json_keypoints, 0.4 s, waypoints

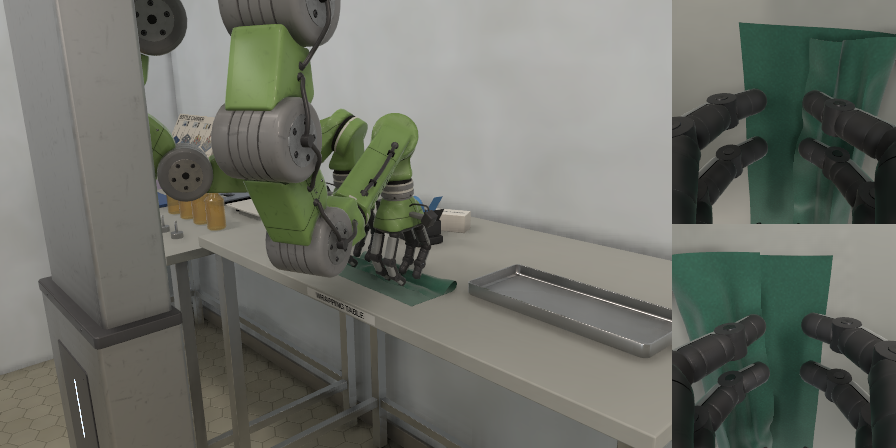R 400 -69 921, 7 0 -100, -100 0 -7, 22, tips 18 -19 147, 18 19 146, -18 19 146, -18 -19 146. L 402 69 921, 7 0 -100, 100 0 7, 22, tips 18 19 146, 18 -19 147, -18 -19 146, -18 19 147. Base. Camera -350 -847 1321, 59 76 -27, 78 -62 -4
{"right": {"points": [392.1, -70.0, 1040.6, 421.2, -69.5, 922.3, 379.1, -69.5, 919.4], "thumb": [18.2, -18.9, 146.9], "index": [18.4, 19.3, 146.5], "middle": [-18.4, 18.7, 146.3], "ring": [-18.4, -18.5, 146.3]}, "left": {"points": [393.9, 69.5, 1041.1, 423.0, 69.5, 922.7, 380.7, 69.4, 919.9], "thumb": [18.5, 19.2, 146.5], "index": [18.4, -19.2, 146.6], "middle": [-18.4, -18.9, 146.5], "ring": [-18.4, 18.8, 146.8]}, "base": [0.0, 0.0, 0.000]}

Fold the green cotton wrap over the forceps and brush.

{"right": {"points": [395.9, -68.9, 1041.6, 418.1, -68.6, 921.8, 375.7, -68.5, 921.4], "thumb": [18.2, -18.9, 146.1], "index": [18.4, 19.0, 145.9], "middle": [-18.4, 18.9, 146.4], "ring": [-18.4, -18.8, 146.4]}, "left": {"points": [399.7, 69.3, 1042.2, 420.4, 69.2, 922.1, 378.5, 69.2, 922.2], "thumb": [18.5, 18.9, 146.5], "index": [18.4, -19.1, 146.5], "middle": [-18.4, -19.2, 146.4], "ring": [-18.4, 19.0, 146.4]}, "base": [-0.2, -0.1, 0.000]}
